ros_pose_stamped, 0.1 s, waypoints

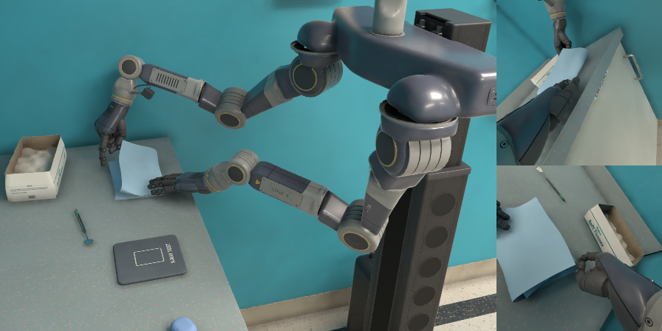R 547 -485 909, -15 -8 -99, 87 46 -17, 0, tips 33 78 94, 29 109 122, 5 40 64, -10 38 59, -22 38 55. L 403 -249 842, 21 -20 -96, -68 67 -29, 31, tips 56 -104 74, 26 -144 97, 4 -155 99, -17 -145 96, -39 -121 88. Camera 604 929 1584, -26 -85 -46, -96 29 1
right_pose: {position: {x: 0.5471, y: -0.4847, z: 0.9090}, orientation: {x: -0.516, y: -0.852, z: 0.074, w: 0.045}}
right_gripper: {position: 0.0000}
right_thumb: {thumb_x: 0.0329, thumb_y: 0.0784, thumb_z: 0.0941}
right_index: {index_x: 0.0289, index_y: 0.1093, index_z: 0.1217}
right_middle: {middle_x: 0.0055, middle_y: 0.0401, middle_z: 0.0643}
right_ring: {ring_x: -0.0099, ring_y: 0.0380, ring_z: 0.0585}
right_little: {little_x: -0.0222, little_y: 0.0376, little_z: 0.0548}
left_pose: {position: {x: 0.4027, y: -0.2488, z: 0.8417}, orientation: {x: -0.384, y: 0.911, z: -0.137, w: 0.059}}
left_gripper: {position: 0.0308}
left_thumb: {thumb_x: 0.0557, thumb_y: -0.1037, thumb_z: 0.0742}
left_index: {index_x: 0.0265, index_y: -0.1438, index_z: 0.0965}
left_middle: {middle_x: 0.0042, middle_y: -0.1552, middle_z: 0.0994}
left_ring: {ring_x: -0.0174, ring_y: -0.1453, ring_z: 0.0965}
left_little: {little_x: -0.0392, little_y: -0.1208, little_z: 0.0880}

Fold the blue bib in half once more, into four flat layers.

right_pose: {position: {x: 0.5487, y: -0.4781, z: 0.9084}, orientation: {x: -0.488, y: -0.869, z: 0.075, w: 0.045}}
right_thumb: {thumb_x: 0.0326, thumb_y: 0.0777, thumb_z: 0.0940}
right_index: {index_x: 0.0290, index_y: 0.1088, index_z: 0.1215}
right_middle: {middle_x: 0.0055, middle_y: 0.0401, middle_z: 0.0642}
right_little: {little_x: -0.0217, little_y: 0.0367, little_z: 0.0556}
left_pose: {position: {x: 0.4016, y: -0.2479, z: 0.8382}, orientation: {x: -0.389, y: 0.911, z: -0.129, w: 0.055}}
left_gripper: {position: 0.0288}
left_thumb: {thumb_x: 0.0560, thumb_y: -0.1034, thumb_z: 0.0745}
left_index: {index_x: 0.0273, index_y: -0.1436, index_z: 0.0967}
left_middle: {middle_x: 0.0042, middle_y: -0.1495, middle_z: 0.1051}
left_ring: {ring_x: -0.0174, ring_y: -0.1432, ring_z: 0.0988}
left_little: {little_x: -0.0403, little_y: -0.1225, little_z: 0.0854}
